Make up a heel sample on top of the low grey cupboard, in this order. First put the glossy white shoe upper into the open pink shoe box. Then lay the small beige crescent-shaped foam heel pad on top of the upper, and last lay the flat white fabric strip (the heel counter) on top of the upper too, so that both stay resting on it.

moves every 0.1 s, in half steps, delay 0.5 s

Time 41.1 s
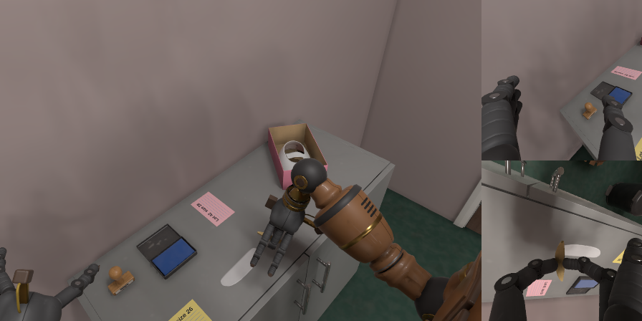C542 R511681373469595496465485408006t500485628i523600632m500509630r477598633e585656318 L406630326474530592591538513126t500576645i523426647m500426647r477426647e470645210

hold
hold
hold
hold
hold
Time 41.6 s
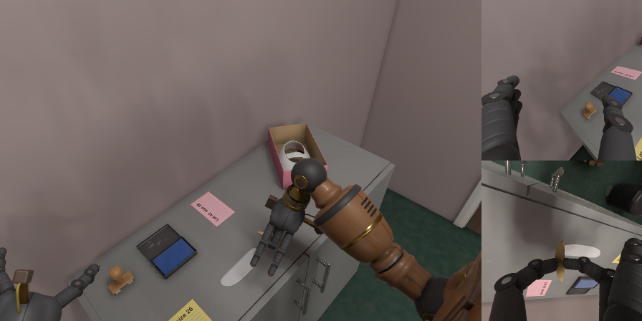C542 R511681373469595496465485408006t500485628i523598633m500509630r477597634e585656318 L406630326474530592591538513126t500576645i523426647m500426647r477426647e470645210

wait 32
R504498509500508502500
R506494518500518502500
R509492526500526502500
R511490535502532502500
R512488537502536502500
R512488537502536502500
R514488540502536502500
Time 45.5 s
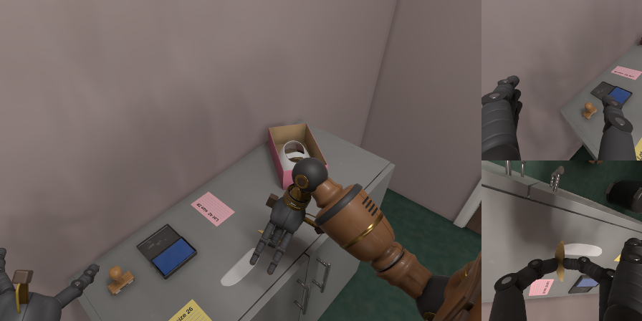C542 R511681374468595498461484409006t500485628i523598633m500509630r477599632e586656318 L406630326474530592591538513126t500576645i523426647m500426647r477426647e470645210

R514488540502538502500
R511488541502538502500
R511488541502536502500
R514490540502536502500
R512490539502536502500
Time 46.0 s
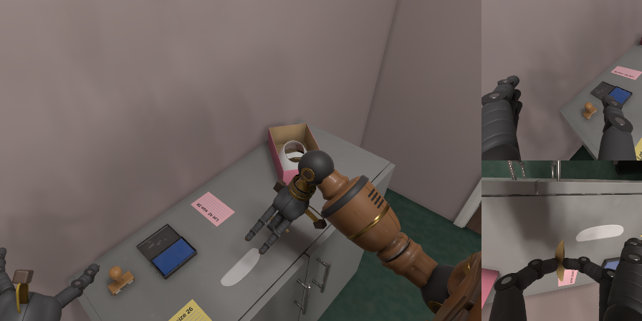C542 R514678384467594509434484426006t500485628i523598633m500509630r477599632e590656324 L406630326474530592591538513126t500576645i523426647m500426647r477426647e470645210

R512488539502538502500
R512488539502538502500
R512488539502536502500
R512490539502536500500
R511490541502538500500
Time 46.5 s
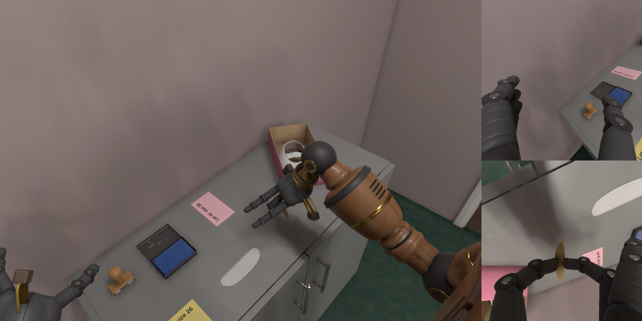C542 R518675396470593521413482454006t500485628i523598633m500509630r477599632e593655330 L406630326474530592591538513126t500576645i523426647m500426647r477426647e470645210

R511488541502538502500
R512490539500536502500
R512490539500536502500
R512490539502538502500
R511492541502538500500
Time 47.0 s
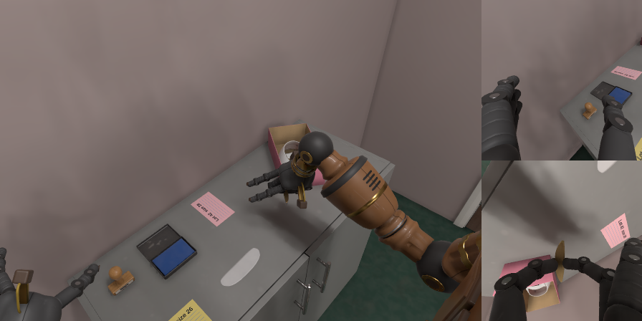C542 R521672408478592531403481488006t500485628i523598633m500509630r477599632e592653335 L406630326474530592591538513126t500576645i523426647m500426647r477426647e470645210

R511492541502536500500
R512492539502536502500
R512492539500536502500
R511494541500536502500
R511496541502538500500
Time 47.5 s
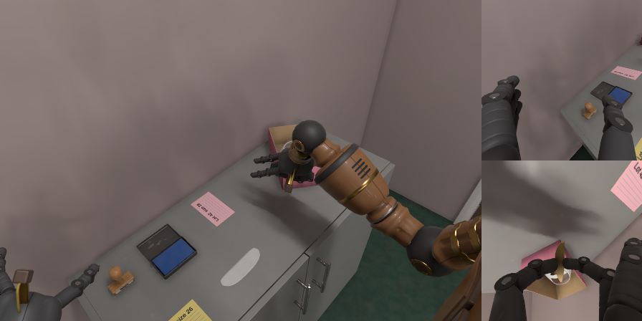C542 R525670419489592538405479524006t500485628i523598633m500509630r477599632e589650342 L406630326474530592591538513126t500576645i523426647m500426647r477426647e470645210

R510496541500538500500
R510496541500536502500
R511496541500536502500
R513498542500538500500
R511500541500538500500
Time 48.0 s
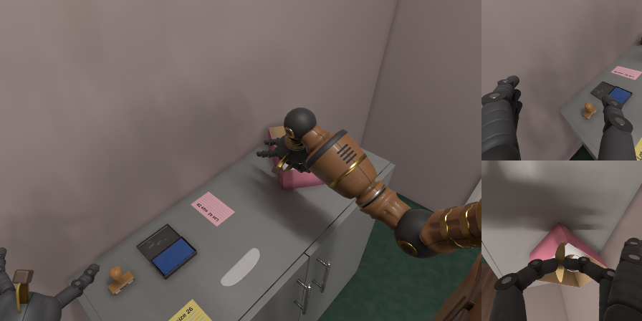C542 R528668431502592539420478555006t500485628i523598633m500509630r477599632e584645350 L406630326474530592591538513126t500576645i523426647m500426647r477426647e470645210

R510502541500536502500
R511500541500536502500
R511500541500536500500
R511502541500536500500
R512502539500534502500
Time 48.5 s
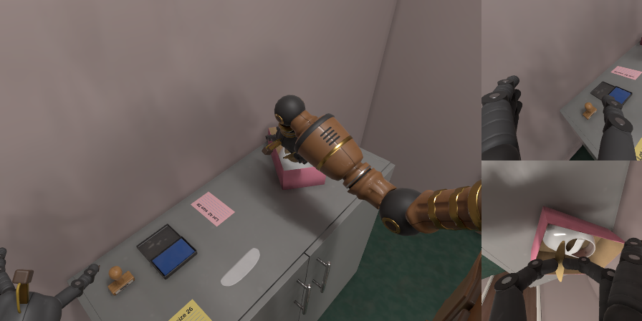C542 R531668443515592535445478581006t500485628i523598633m500509630r477599632e577638359 L406630326474530592591538513126t500576645i523426647m500426647r477426647e470645210

R510502537500530502500
R506500528500522500500
R504498517500514500500
R503498507500508500500
hold
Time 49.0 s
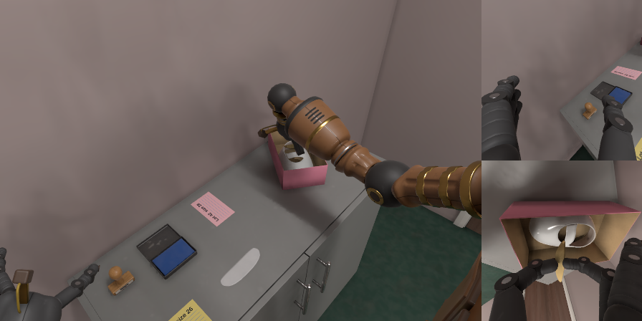C542 R535668454526593527477478595006t500485628i523598633m500509630r477599632e570627368 L406630326474530592591538513126t500576645i523426647m500426647r477426647e470645210

hold
R500520500
R500542500
R500554500
R502556500t500500501m500500501
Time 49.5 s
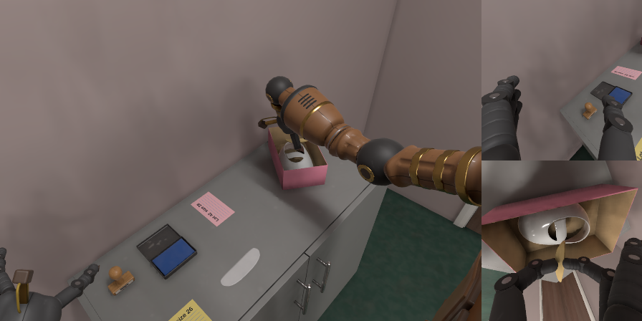C542 R536669460530593522493479598006t500485628i523598633m500509630r477599632e566617375 L406630326474530592591538513126t500576645i523426647m500426647r477426647e470645210

R502548500
R500536500
R500528500500502502500t500501500
R500522500i500504496r500503497
R500512500t500499500m500502500
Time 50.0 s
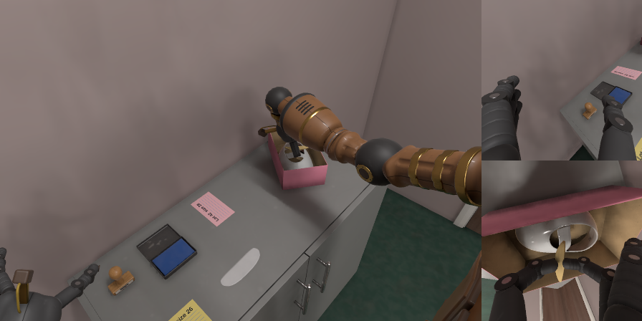C542 R536678460530593522493479598006t500485628i523598633m500509630r477599632e565617374 L406630326474530592591538513126t500576645i523426647m500426647r477426647e470645210

Rt500496500i500503498m500507500r500504497
Rt500493500m500510500r500503497
Ri500504496r500503497
Ri500503497
hold
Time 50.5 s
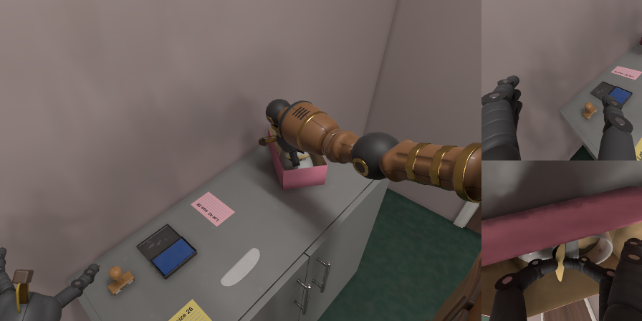C542 R536687460529593521494480598006t500485629i523598633m500509631r477600632e562614376 L406630326474530592591538513126t500576645i523426647m500426647r477426647e470645210

hold
hold
hold
hold
hold
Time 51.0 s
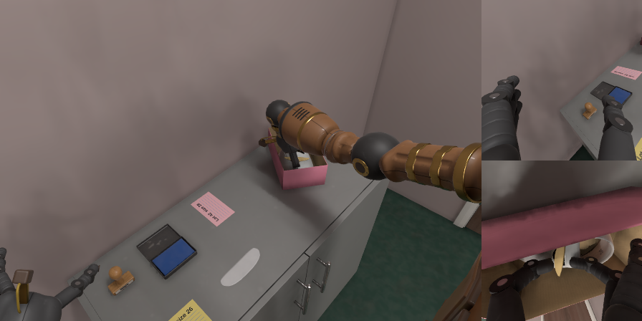C542 R536687460529593522494479598023t500479629i523602630m500519631r477603629e562614375 L406630326474530592591538513126t500576645i523426647m500426647r477426647e470645210

R500484500
R500466500
R502454502
R501444506
R500434508
R500432508
R500444508
R499460506
R500480502
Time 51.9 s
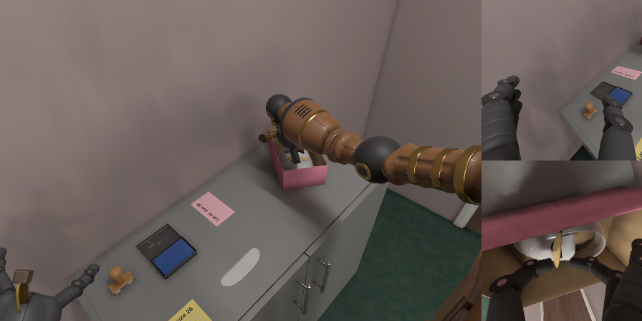C542 R536681460529593522494479598023t500478629i523602629m500519631r477603629e564616375 L406630326474530592591538513126t500576645i523426647m500426647r477426647e470645210

hold
hold
Rm500501500
Rt500494506i500497503m500507505r500496503
Rt500478516i500488510m500523515r500487510
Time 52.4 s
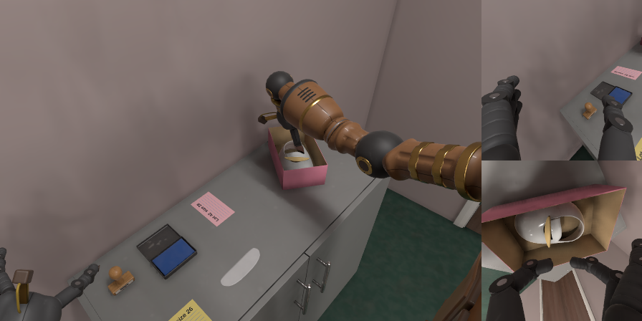C542 R536666462529593522494479598023t500478629i523602629m500519631r477603629e565614377 L406630326474530592591538513126t500576645i523426647m500426647r477426647e470645210

Rt500458517i500478514m500542516r500478514
Rt500454510i500479513m500546509r500476514
Rt500467502i500485508
Rt500482498i500490504
Rt500492498m500505499r500496502
hold
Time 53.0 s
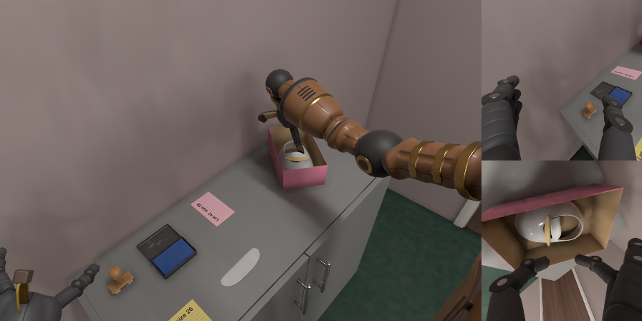C542 R536665462529593522494479598049t500467640i523596635m500534642r477595635e565614377 L406630326474530592591538513126t500576645i523426647m500426647r477426647e470645210

R498498498t500503499i500495500m500496499r500495500
R494498482501502506500t500511500i500487500m500488500r500488500
R485498464503506515500t500511500i500488500m500489500r500488500
R477498444503510523500t500510500i500488500m500489500r500489500
R472498431502514527500t500507500i500488500m500489500r500489500
